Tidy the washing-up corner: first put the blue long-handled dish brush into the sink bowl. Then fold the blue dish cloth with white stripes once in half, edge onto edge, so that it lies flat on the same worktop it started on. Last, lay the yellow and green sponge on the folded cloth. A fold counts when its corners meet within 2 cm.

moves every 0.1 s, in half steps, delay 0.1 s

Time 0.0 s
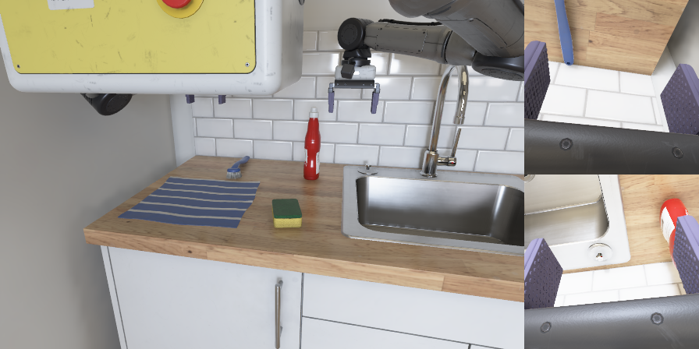C519 R558534464500600500403500522094e608496399 L456533511500600500403500523094e404516456

hold
R500496500 L500496500
R500484500e500484500 L500482500e500484500
R500466500e500466500 L500466500e500466500
R501452501e500454500 L501452501e500454500
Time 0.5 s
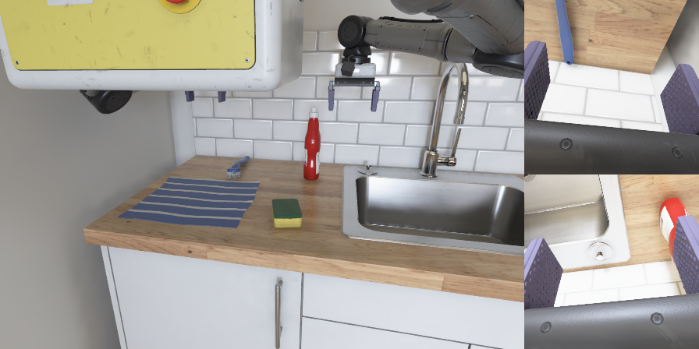C519 R558531464500600500403500522094e608495399 L456530511500600500403500523094e404515456

R500444500e501452501 L500446500e500452503
R500450500e501456501 L500450500e500454503
R500460500e500460500 L499458501e500460500
R500462500e500460500 L500462500e501460499
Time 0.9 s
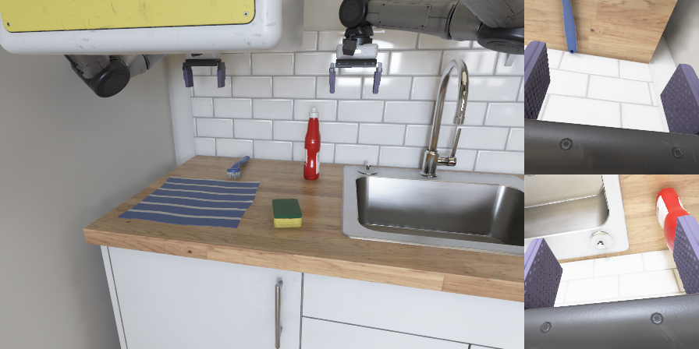C519 R558521464500600500403500523094e608485400 L456520511500600500403500523094e404506456

R500460500e500458500 L501460499e501458499
R500460500e500458500 L500460500e499458499
R500466500e499462499 L500466500e499462499
R500480500e499474499 L500482500e498474496
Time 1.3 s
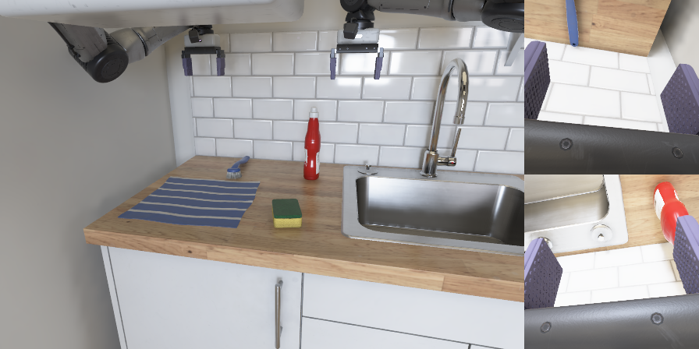C519 R558512464500600500403500522094e608477399 L456511511500600500403500523094e404497456

hold
hold
hold
hold
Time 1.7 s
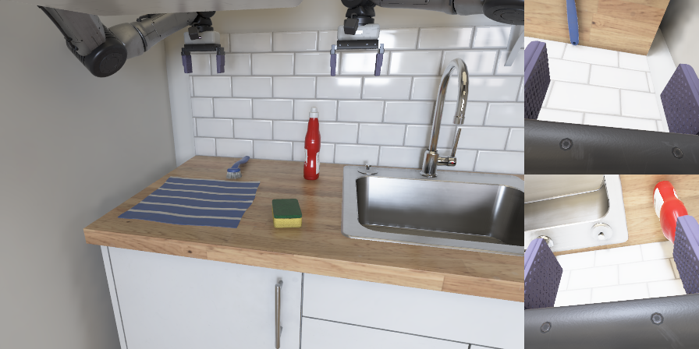C519 R558511464500600500403500522094e607474399 L456510511500600500403500523094e404494456

R499500501500500500466 L500500500501498499460
R492504512503504500500 L508520494505488494500e484508493
R486508523504506498500 L518542487511476488500e470514485
R482510530506508497500 L524554484512468484500e468522478
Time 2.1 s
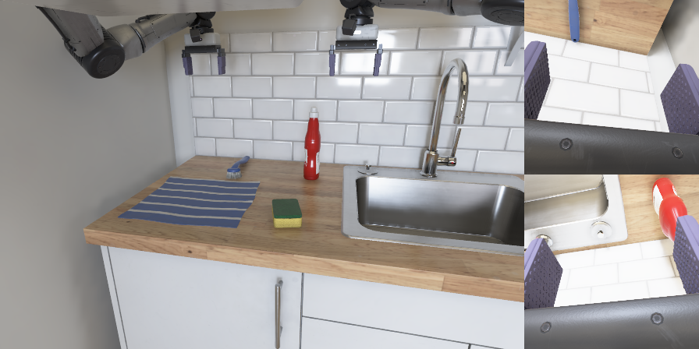C519 R556512466500600501403500525086e606474401 L458514510504600504401503514087e401495454

R483510533508510497500 L525554482514468483500e478534471
R481512532508510497500 L526556484514468483500
R482512530506508497500 L525558482515468484500
R481512532506508497500 L525556482515466484500
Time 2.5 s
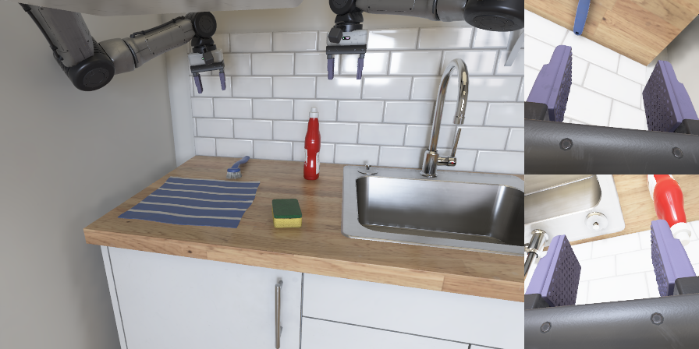C519 R553514472503600506405501531060e603475405 L463525507512598515401513494056e398501449

R481510534507508498500 L525554485515466484500
R483510533508508497500 L525554485515468481500
R481510532508508497500 L524556484515468481500e513556446
R481512532506510497500 L522556482515468484500
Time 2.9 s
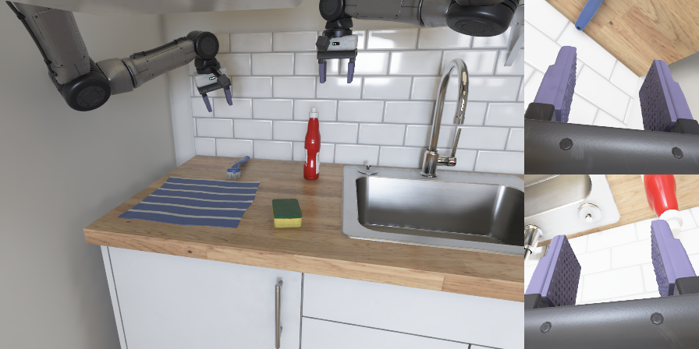C519 R549516480505599511407501537060e597478411 L469538503520593531409529470054e399514437

R481512532506510497500 L525556482515468484500
R483510533507508498500 L522552485515468484500
R481510532508508497500 L524554484515466484500
R482512530508508497500 L524554484515466484500
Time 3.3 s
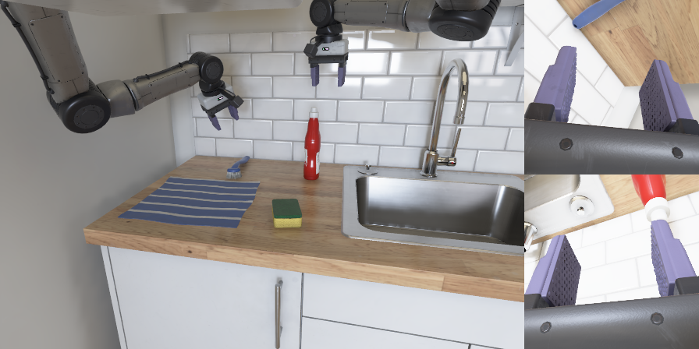C519 R545518486507599514409501542060e593479414 L473548500521588544421541455054e402522429

R482512530507508498500 L522554482515468484500
R483512533506510497500 L521554484515468484500
R481510532506510497500 L521554484515468484500
R484508529507508498500 L521548484514470485500
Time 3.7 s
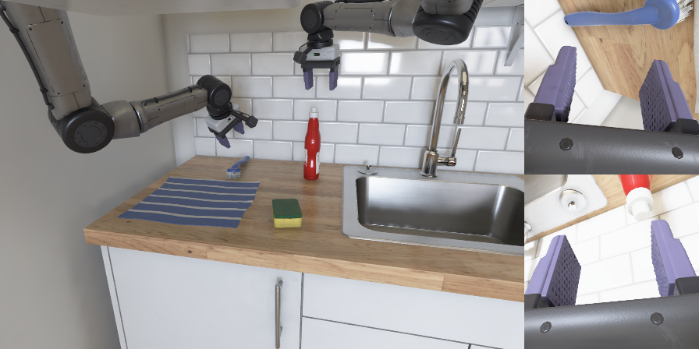C519 R541521493511598519413501549060e585480420 L478561497518579559441557442054e410531414

R486508523507506498500 L517542485511476488500e529518461
R492504514 L510524493507486493500
R495500506 L501508499
hold
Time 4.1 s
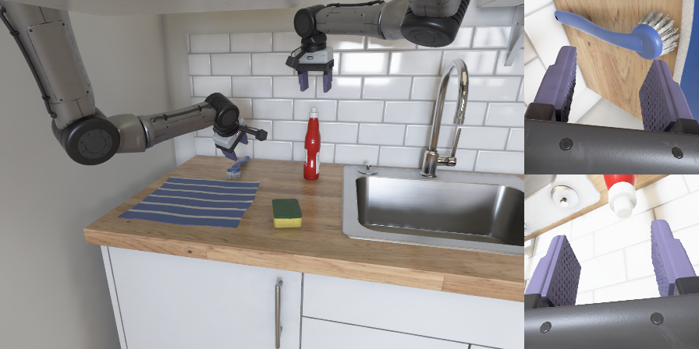C519 R539522497512597521414500552060e582481421 L480566495515574565452563439054e414534408

hold
hold
Re491518497
Re479544491
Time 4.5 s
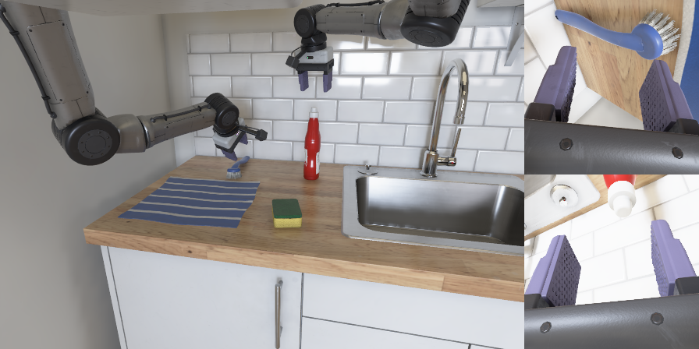C519 R539522497512597521414500552060e582481421 L480566495515574565451563439054e414534408

Re470558488
Re464558488
Re461556488
Re457552490
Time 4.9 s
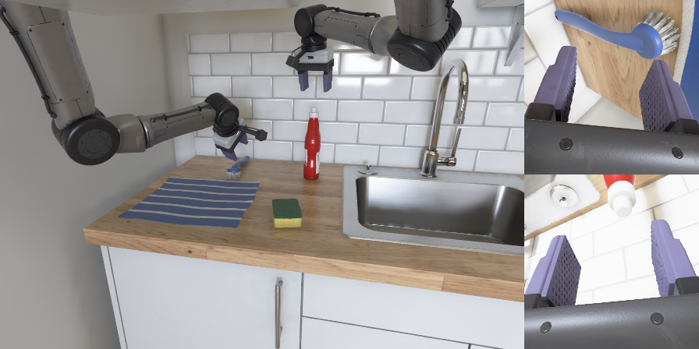C519 R539522497512597521414499551060e577491419 L480566495515574565451563439054e414534408

Re454550490
Re450546491
Re447542492
Re449536493
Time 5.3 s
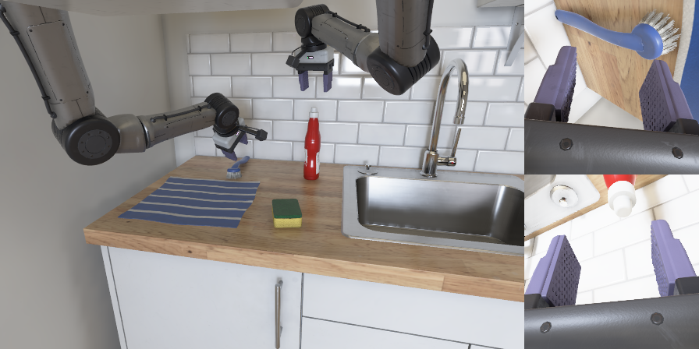C519 R539522497512597521414499551060e565504416 L480566495515574565451563439054e414534408

hold
hold
R501500501
hold
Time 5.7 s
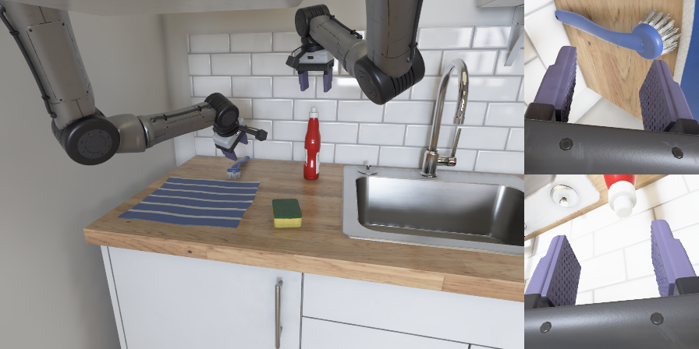C519 R539522497512597521414500552060e561506416 L480566495515574565451563439054e414534408

hold
B500500502
B502500511
B505500527
B508500544
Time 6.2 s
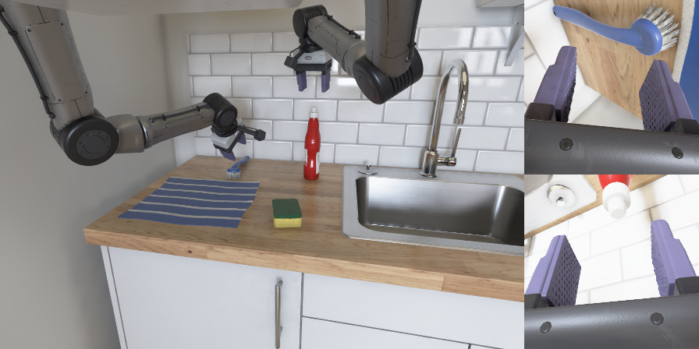C519 R535522500512597522413500549060e559506419 L476567495513574565454563438054e412534407

B511499557
B512499566
B513499570
B513498570
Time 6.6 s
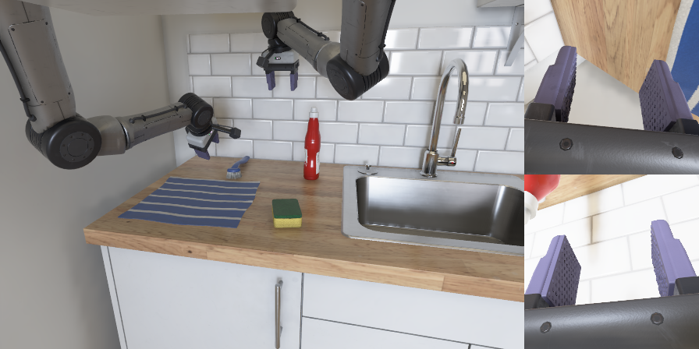C519 R512522512508597523406500534060e551506434 L455566498503574567464563431054e407534402

B512497565
B509497555
B507498542
B504499526
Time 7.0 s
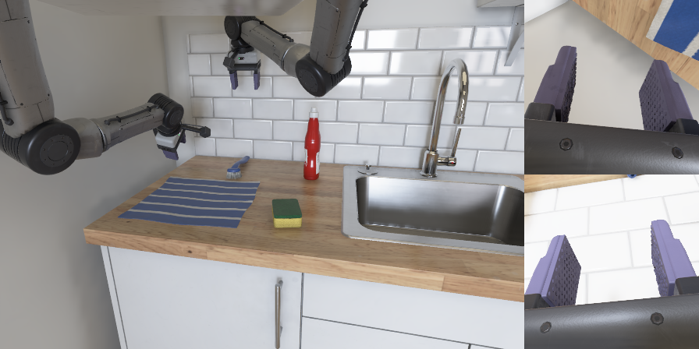C519 R483522521504597524401500516060e534506454 L429566497490574566478563426054e400534392

hold
hold
hold
hold
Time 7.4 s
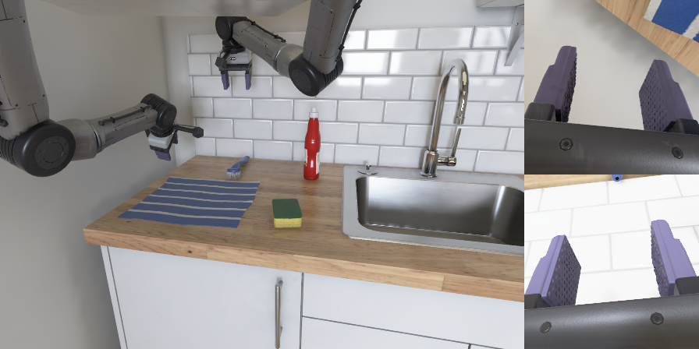C519 R480522521503597524401500514060e532506455 L427566496489574566479563425054e399534391

hold
hold
R500534497
R498568496
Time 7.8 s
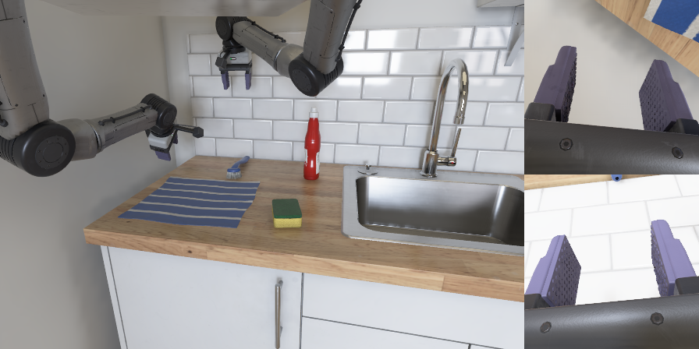C519 R480523521503597525401499514060e532506455 L427566496489574566479563425054e399534391

R498598490
R497606492
R497612492
R498612490
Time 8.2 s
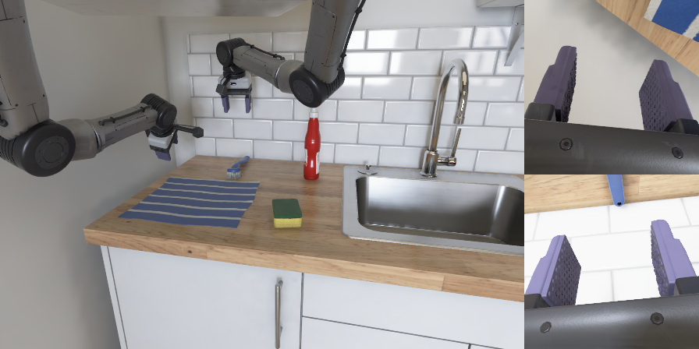C519 R480546520503597524401500514060e532514448 L427566496489574566479563425054e399534391

R498612490
R500608492
R498588493
R498564496
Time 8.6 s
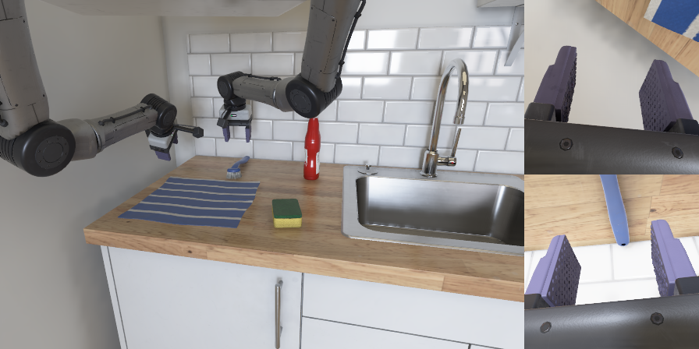C519 R479568518503597524401500514060e529518443 L427566496489574566479563425054e399534391

R499534499
hold
hold
hold
R503524508500500500486
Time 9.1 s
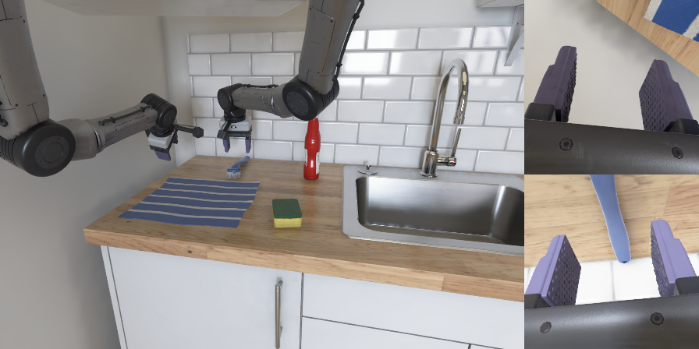C519 R479573517503597524401500514060e528519442 L427566496489574566479563425054e399534391

R505546518
R503554520
R503548517
R505546513
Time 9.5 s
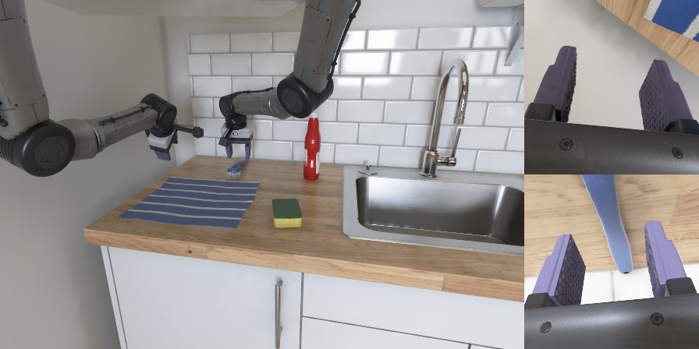C519 R480580520503597524401500514047e524517444 L427566496489574566479563425054e399534391

R503538511
R500524506
hold
hold
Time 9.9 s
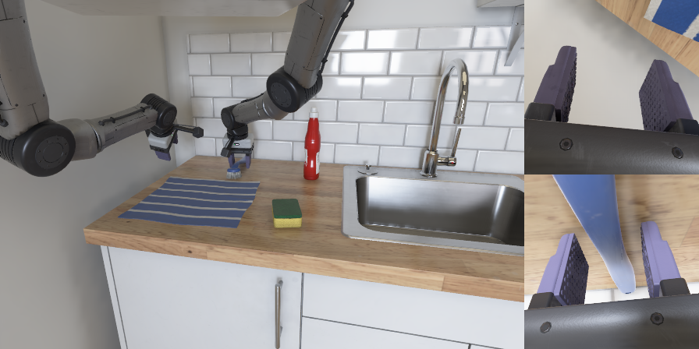C519 R480588522503597524401500514046e519514446 L427566496489574566479563425054e399534391

R500500500500502500460
R500500500500502500460
R500500500500500500460
hold
